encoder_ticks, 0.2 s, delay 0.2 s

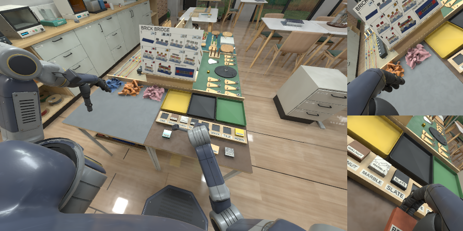R joints -48 15 11 104 -27 -90 37, 435 -11 73, 0 0 -100, 99 -11 0, 44, tips 15 15 124, 24 74 125, 6 74 125, -10 42 57, -22 41 52. L joints -95 -67 141 113 74 -108 8, 367 410 318, 0 0 -100, -100 0 0, 96, tips 15 12 123, 21 -106 124, 4 -106 125, -13 -107 122, -28 -104 102. Torso joints 533. Base. Head 15 51. Camera 105 22 649, 60 16 -78, 26 -97 0
1500,2216,2169,3235,1738,1024,2464,44,15,15,124,24,74,125,6,74,125,-10,42,57,-22,41,52,972,1290,3657,3337,2893,816,2134,96,15,12,123,21,-106,124,4,-106,125,-13,-107,122,-28,-104,102,533,0,0,2048,2221,2631

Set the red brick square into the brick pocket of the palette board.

1592,2260,2261,3194,1814,1098,2281,29,16,26,123,23,68,125,6,68,123,-11,43,56,-21,41,52,972,1290,3658,3337,2893,816,2134,96,15,12,123,21,-106,124,4,-106,125,-13,-107,122,-28,-104,102,533,0,0,2048,2221,2631
